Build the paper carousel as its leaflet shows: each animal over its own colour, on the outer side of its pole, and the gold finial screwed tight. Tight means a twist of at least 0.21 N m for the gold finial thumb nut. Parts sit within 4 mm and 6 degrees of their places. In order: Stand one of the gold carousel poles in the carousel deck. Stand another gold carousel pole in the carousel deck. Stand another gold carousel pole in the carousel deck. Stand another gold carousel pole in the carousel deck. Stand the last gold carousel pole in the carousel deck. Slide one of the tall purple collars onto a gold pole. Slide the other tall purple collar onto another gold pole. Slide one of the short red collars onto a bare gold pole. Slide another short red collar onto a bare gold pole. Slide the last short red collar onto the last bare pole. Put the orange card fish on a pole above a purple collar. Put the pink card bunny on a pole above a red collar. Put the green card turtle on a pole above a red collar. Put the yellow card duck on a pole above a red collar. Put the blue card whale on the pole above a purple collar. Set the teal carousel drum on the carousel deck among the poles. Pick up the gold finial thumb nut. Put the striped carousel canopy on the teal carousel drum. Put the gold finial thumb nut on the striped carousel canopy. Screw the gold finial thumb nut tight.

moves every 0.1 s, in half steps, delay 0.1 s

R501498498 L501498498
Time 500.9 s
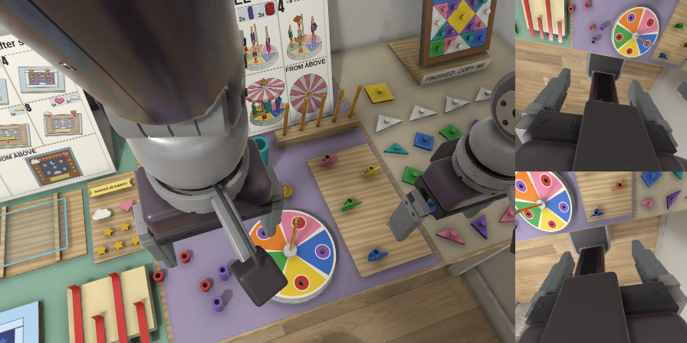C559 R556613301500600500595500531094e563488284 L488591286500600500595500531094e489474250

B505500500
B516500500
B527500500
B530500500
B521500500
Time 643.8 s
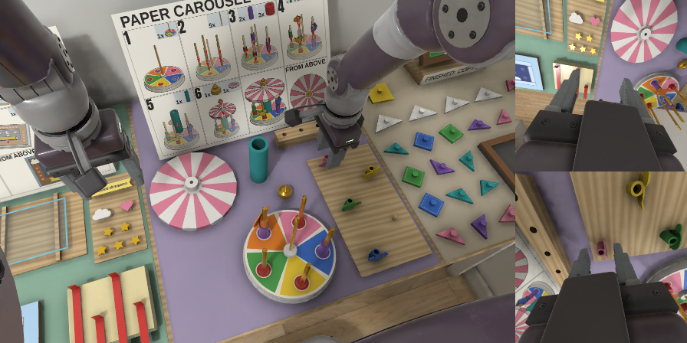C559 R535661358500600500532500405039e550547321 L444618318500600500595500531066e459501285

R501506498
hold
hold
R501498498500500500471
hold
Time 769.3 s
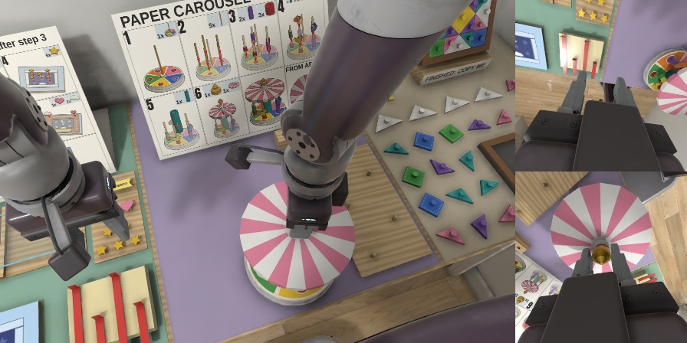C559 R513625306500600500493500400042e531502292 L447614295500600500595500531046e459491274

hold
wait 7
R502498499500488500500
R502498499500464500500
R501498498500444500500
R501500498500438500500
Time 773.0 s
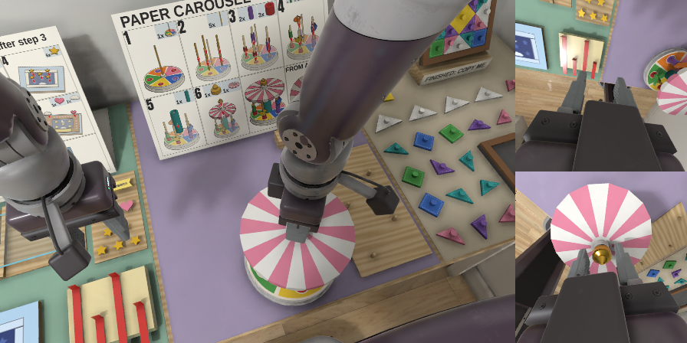C559 R513625306501600500514500599042e531502291 L447614295500600500595500531046e459491274

hold
R502498499
hold
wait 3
R502498499500500500495
hold
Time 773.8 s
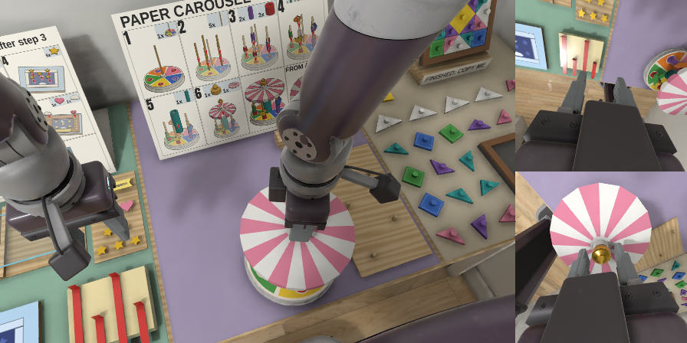C559 R513625306501600500508500600040e531502291 L447614295500600500595500531046e459491274

R502498499500500500495
hold
R502500499500500500495
hold
R502500499499500502495
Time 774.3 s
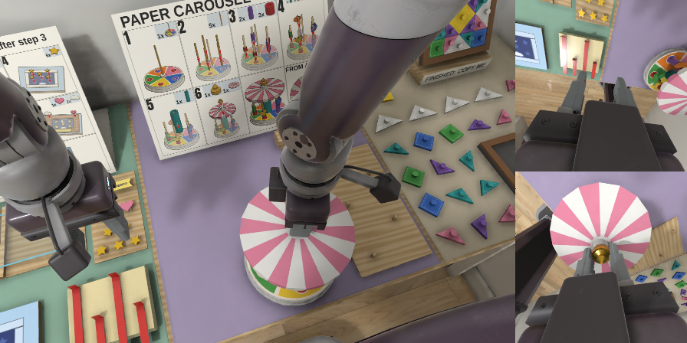C559 R513625306501600499508500600028e531502291 L447614295500600500595500531046e459491274

hold
R502498499
hold
hold
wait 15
R502498499500514500500
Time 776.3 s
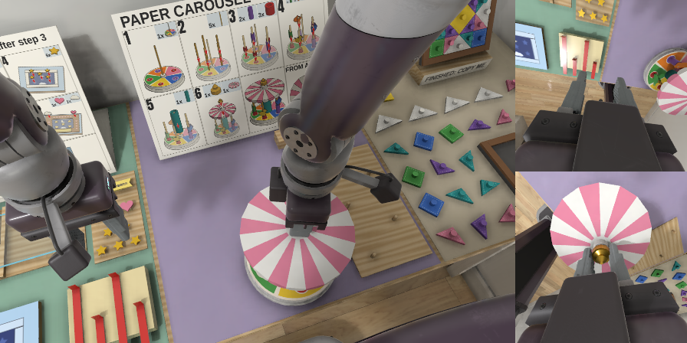C559 R513625306501600499508501600027e531502291 L447614295500600500595500531046e459491274

R502498499500546500500
R502498499500572500500
R502498499500580500500
R502498499501582498500
R502498499501582498500
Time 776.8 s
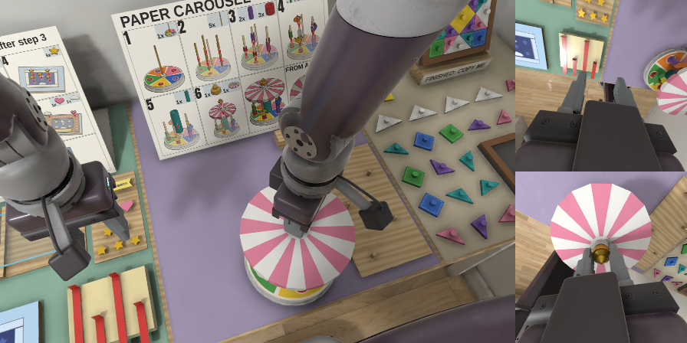C559 R513625306500600499556501583027e531502292 L447614295500600500595500531046e459491274

R502498499502582501500
R502498499502580501500
R502498499500580500500
R502498499500582500500
R502498499500582500500
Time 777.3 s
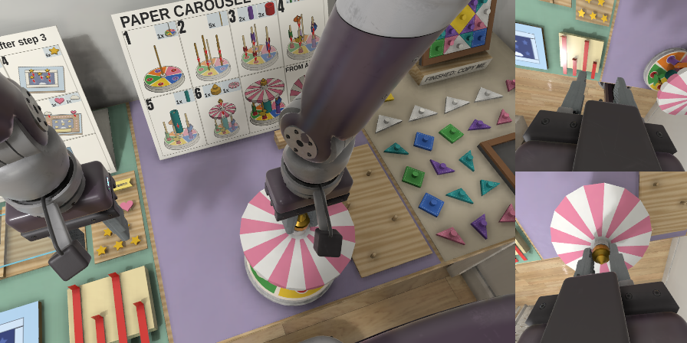C559 R513625306500600499599500516027e531502292 L447614295500600500595500531046e459491274

R502498499500582500500
R502498499500582500500
R502498499500582500500
R502498499500582500500
R502498499500582500500
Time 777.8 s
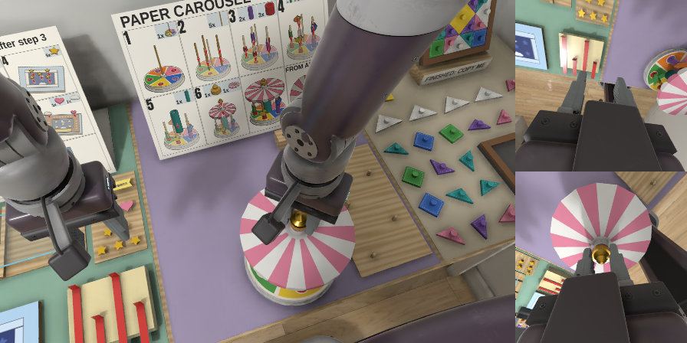C559 R513625306500600499587500451027e531502292 L447614295500600500595500531046e459491274

R502498499500582500500
R502498499500582500500
R502498499500582500500
R502498499500582500500
R502498499501580498500
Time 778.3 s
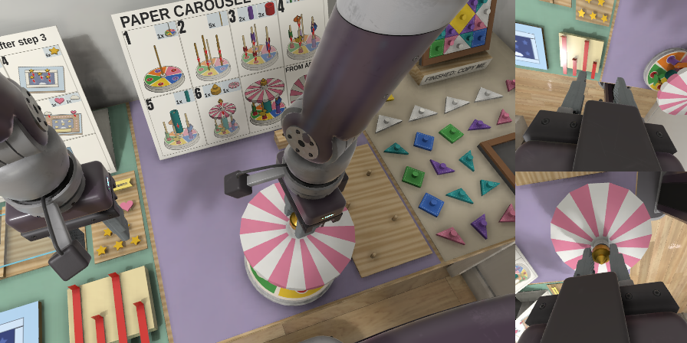C559 R513625306499600500530500405027e530501292 L447614295500600500595500531046e459491274

R502498499501566498500
R502498499500536500500
hold
hold
R502498499500500500515
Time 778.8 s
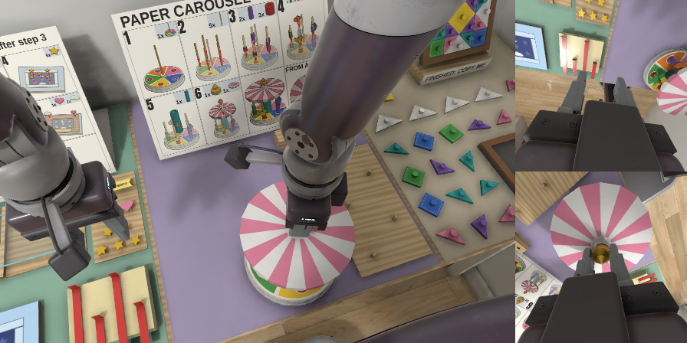C559 R513625306500600500493500400027e530501292 L447614295500600500595500531046e459491274

hold
hold
hold
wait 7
R502498499500488500500
R502498499500464500500
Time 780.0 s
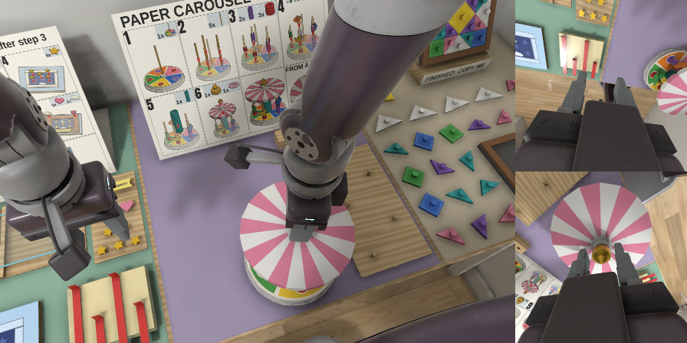C559 R513625306500600500493500400042e530501292 L447614295500600500595500531046e459491274

R502500499500444500500
R502500499500438500500
R501498498499438502500
R501498498499436502500
R502498499500436500500
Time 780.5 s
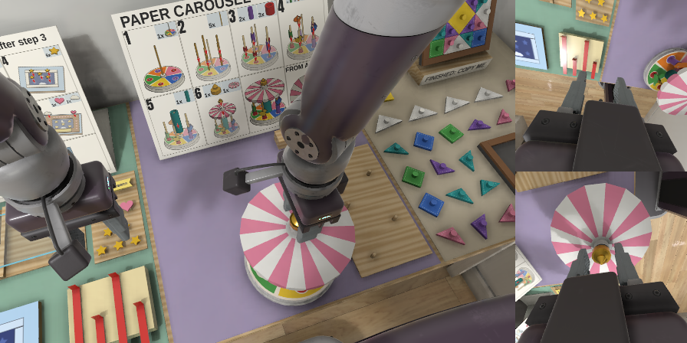C559 R513625306500600500543500410042e530501292 L447614295500600500595500531046e459491274

R502498499500436500500
R502498499500436500500
R502500499500438500500
R502500499500438500500
R502498499500436500500
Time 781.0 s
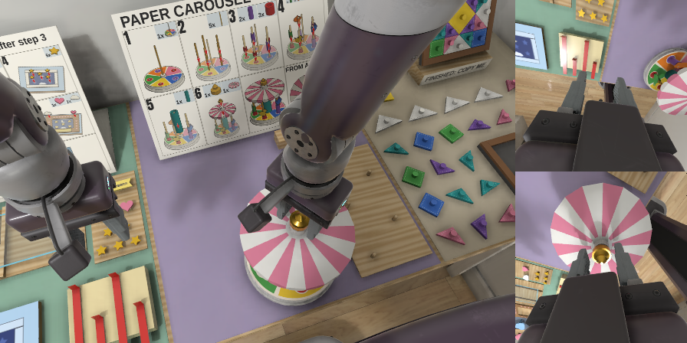C559 R513625306500600500585500448042e530502292 L447614295500600500595500531046e459491274

R502498499500436500500
R502498499500438500500
R502500499500438500500
R502498499500436500500
R502498499500436500500
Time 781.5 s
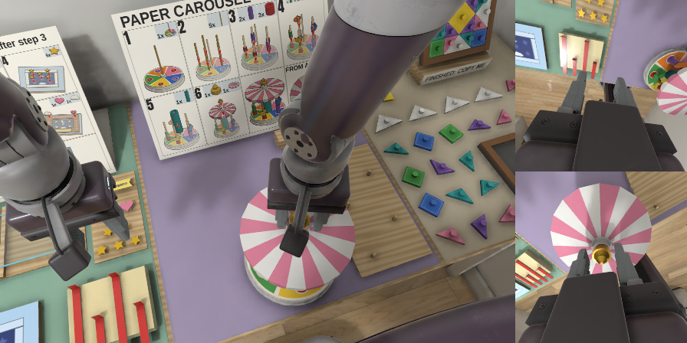C559 R513625306500600500600500504042e530502292 L447614295500600500595500531046e459491274

R502498499500438500500
R502500499500438500500
R502500499500436500500
R502498499500436500500
R502498499500436500500
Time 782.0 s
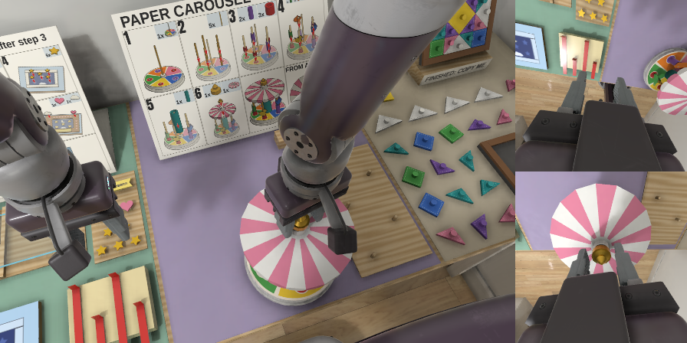C559 R513625306501600500581500558042e530502292 L447614295500600500595500531046e459491274

R502498499500438500500
R502498499500438500500
R502498499500436500500
R502500499500436500500
R502500499500438500500
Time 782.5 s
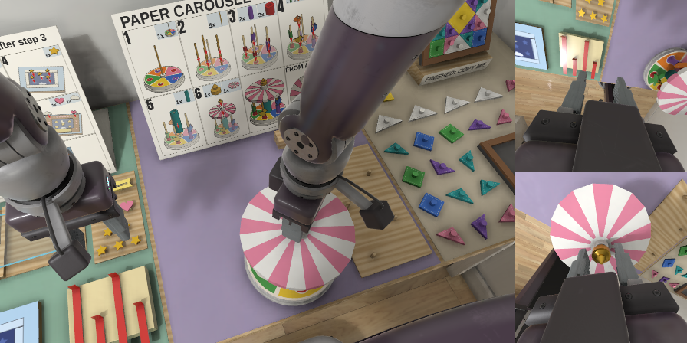C559 R513625306501600500536500593042e530502292 L447614295500600500595500531046e459491274

R502498499500450500500
R502498499500472500500
hold
hold
R501498498
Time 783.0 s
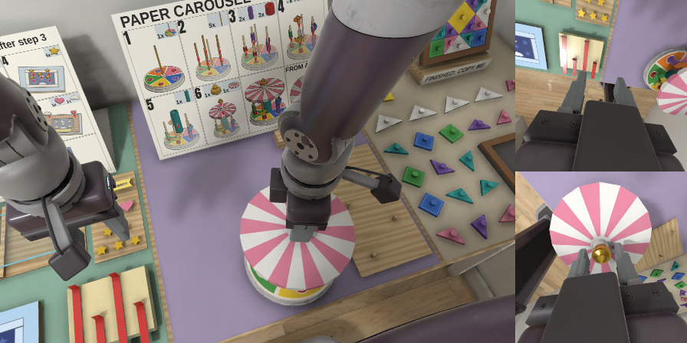C559 R513625306501600500507500600042e530502292 L447614295500600500595500531046e459491274

hold
hold
hold
R502498499500500500495
hold
R502498499500500500495
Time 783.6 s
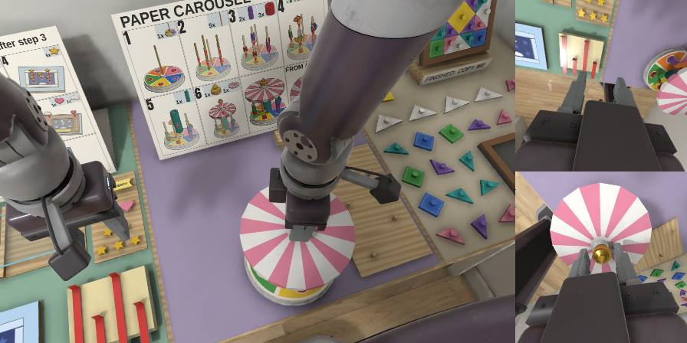C559 R513625306501600500507500600037e530501292 L447614295500600500595500531046e459491274

hold
R502500499500500500495
hold
R502498499500500500495
hold
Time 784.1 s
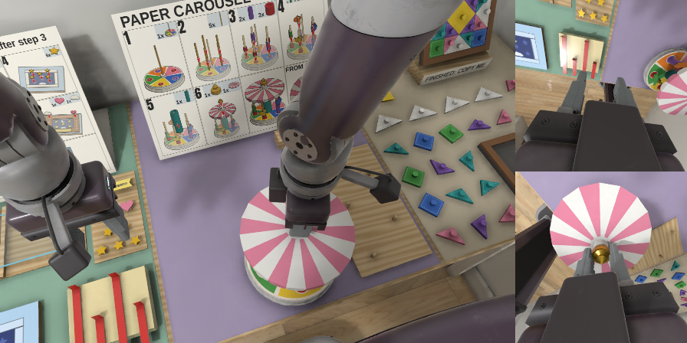C559 R513625306501600500507500600028e530502292 L447614295500600500595500531046e459491274

hold
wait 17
R502498499500504500500
R502498499500512500500
R502498499500518500500
R502498499500516500500
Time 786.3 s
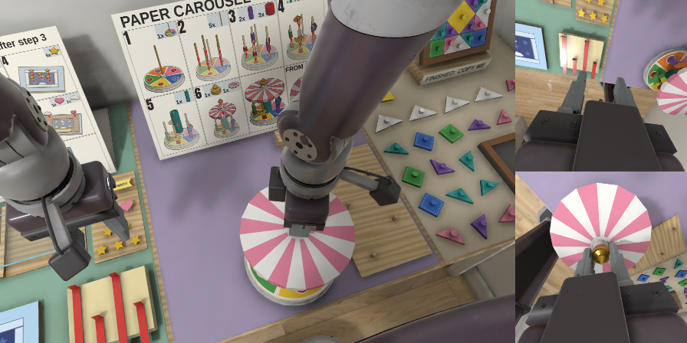C559 R513625306501600500514500599027e530502292 L447614295500600500595500531046e459491274

hold
hold
R502498499500502500515
hold
hold
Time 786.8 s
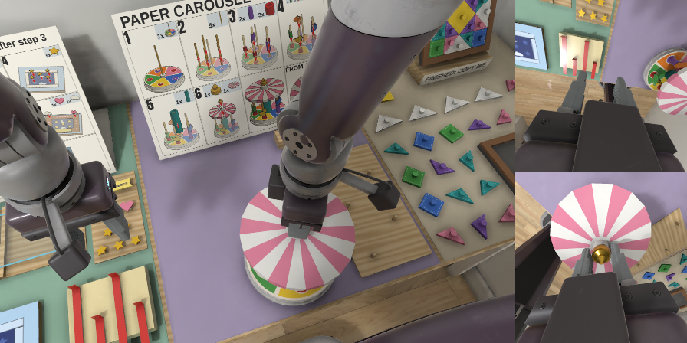C559 R513625306501600500519500598042e530502292 L447614295500600500595500531046e459491274

hold
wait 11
R502500499501484502496
R502500499501468504500
R502500499501452502500
R502498499500438500500
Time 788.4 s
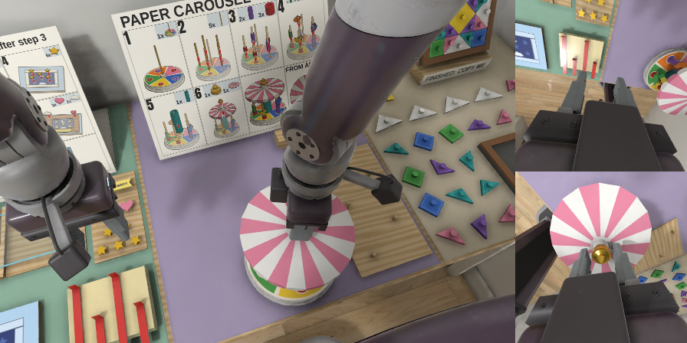C559 R513625306499600500498500600038e530501292 L447614295500600500595500531046e459491274

R501498498500420500500
R501498498500408500500
R501498498500400500500
R501498498500398500500
R502498499502400501500
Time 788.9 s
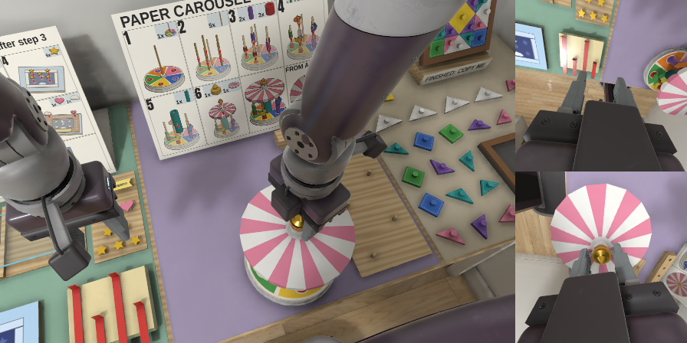C559 R513625306500600500431500573038e530501292 L447614295500600500595500531046e459491274

R502500499502400501500
R502498499500400500500
R502498499500402500500
R502498499500414500500
R502500499500430500500
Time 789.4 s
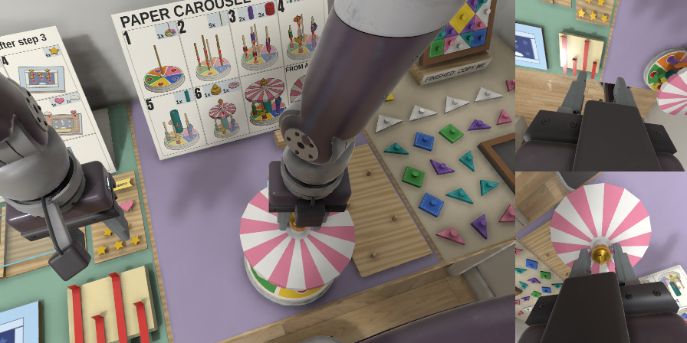C559 R513625306500600500401500485038e530501292 L447614295500600500595500531046e459491274

R502500499499458502500
hold
R502498499
hold
R502498499500500500462
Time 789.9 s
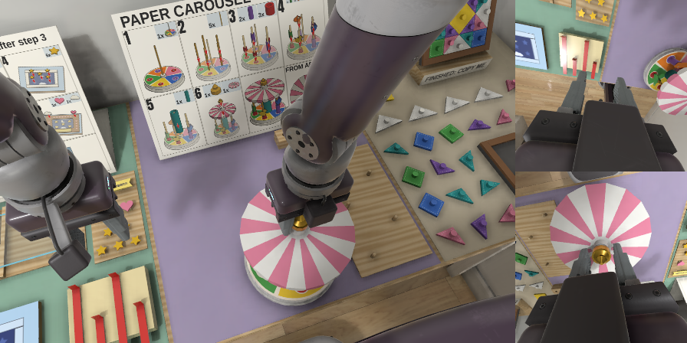C559 R513625306499600500406499467038e530501292 L447614295500600500595500531046e459491274

hold
hold
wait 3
R501500498502512501500
R501500498500534500500
R501502498500562500500
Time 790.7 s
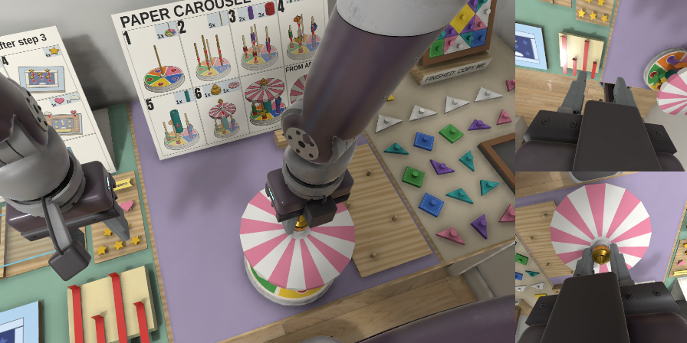C559 R513625306499600500404500472029e530501292 L447614295500600500595500531046e459491274

R501504498500588500500
R501502498500604500500
R502502499500610500500
R502502499500612500500
R502502499498612499500
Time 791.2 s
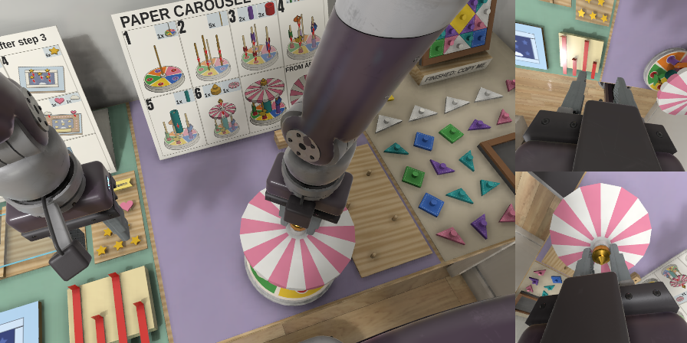C559 R513625306500600500416499554029e530501292 L447614295500600500595500531046e459491274

R502502499498612499500
R502502499500612500500
R502504499500612500500
R502502499500612500500
R502502499500612500500
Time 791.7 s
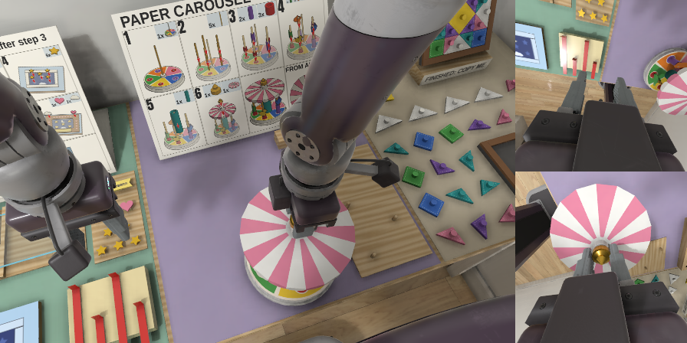C559 R513625306500600500501500600029e530502292 L447614295500600500595500531046e459491274

R502502499499612502500
R502502499499610502500
R502502499498612501500
R502502499498612501500
R503502497498612499500
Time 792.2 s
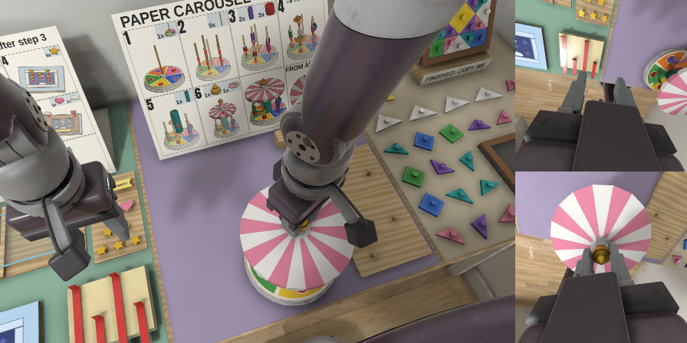C559 R513625306500600500579500561029e530502292 L447614295500600500595500531046e459491274

R501502496500610500500
R501502496500612500500
R501504496500612500500
R501502496499612502500
R501502498499612502500
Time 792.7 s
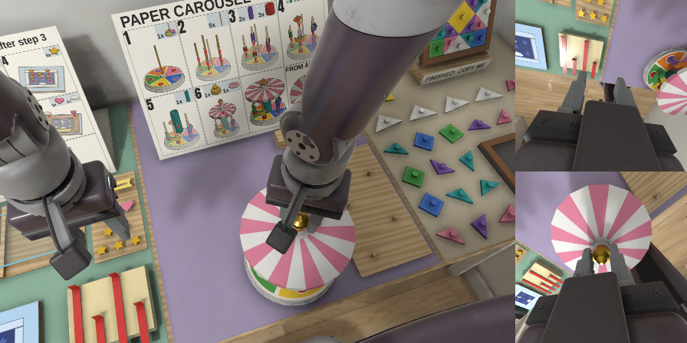C559 R513625306500600500590500457029e530501292 L447614295500600500595500531046e459491274

R501502498500612500500
R501502498500612500500
R501502498499612502500
R501502498499598502500
R501502498500578500500
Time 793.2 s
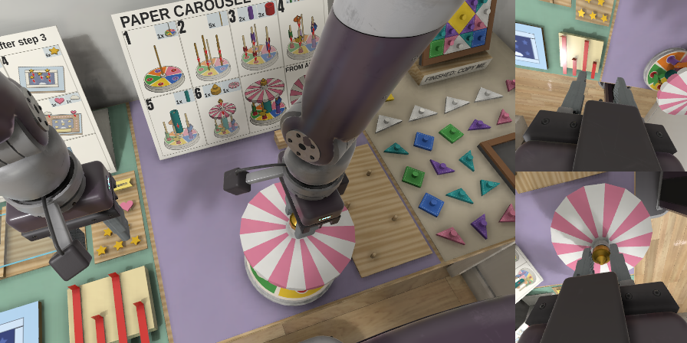C559 R513625306500600500521500402029e530501292 L447614295500600500595500531046e459491274

R501502498500550500500
R501502498500524500500
hold
hold
R501500498
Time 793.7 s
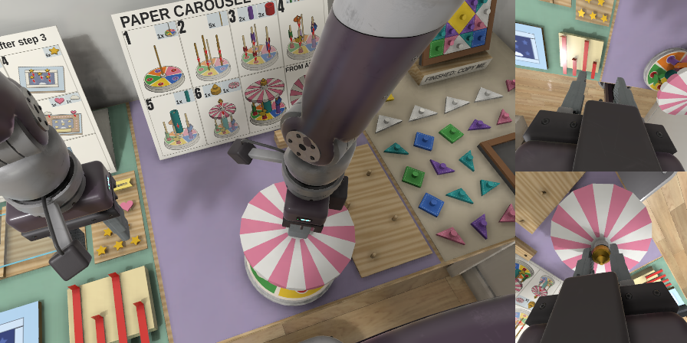C559 R513625306500600500482500402029e529501292 L447614295500600500595500531046e459491274

R501500498500500500514
R501500498500500500509
hold
hold
R502498499499496502500
R502498499499472502500
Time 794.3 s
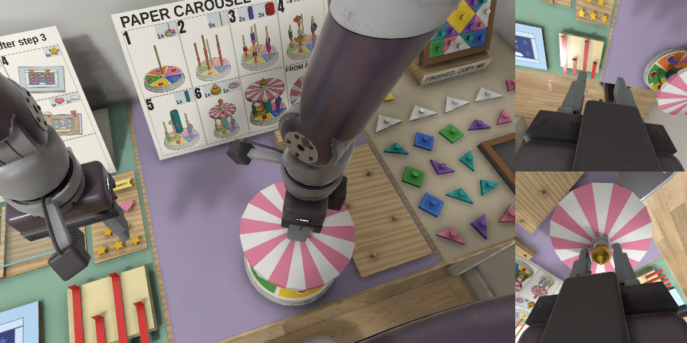C559 R513626306500600500482500402038e529502292 L446614295500600500595500531046e459491273

R502498499500444500500
R502498499500418500500
R501498498500402500500
R500500500502394501500
R500500500502392501500
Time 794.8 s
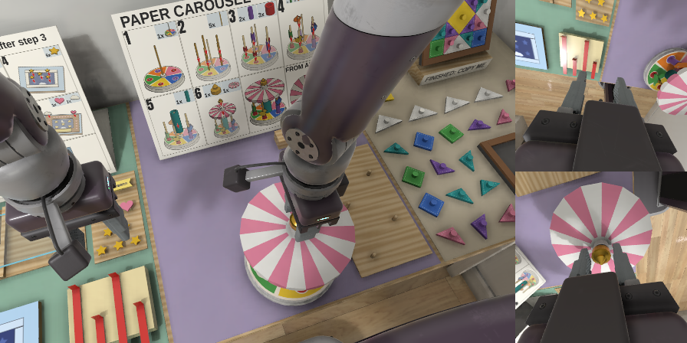C559 R513625306500600500545500411038e530502292 L447614295500600500595500531046e459491274

R502498499500392500500
R502498499500392500500
R502500499500392500500
R502500499500392500500
R502498499500392500500
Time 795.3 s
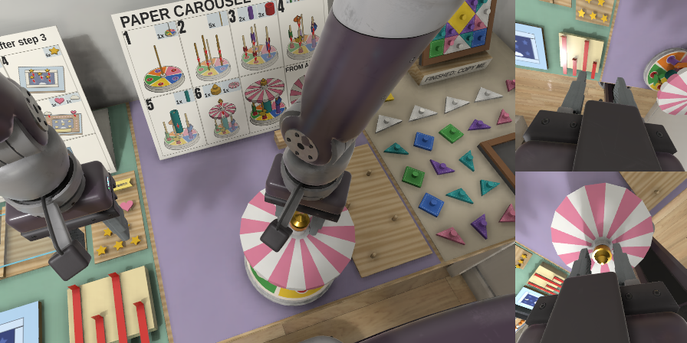C559 R513626306499600500599500488038e530502292 L447614295500600500595500531046e459491274

R502498499502392501500
R502498499502392501500
R504498499500390500500
R502500499500392500500
R502500499500392500500
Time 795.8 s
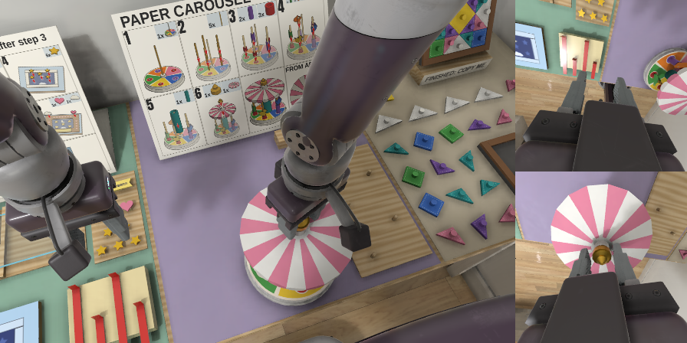C559 R513625306499600500571501570038e530502292 L447614295500600500595500531046e459491274

R502498499502392501500
R502498499502392501500
R501498496501392498500
R501498496501392498500
R502498499502392501500
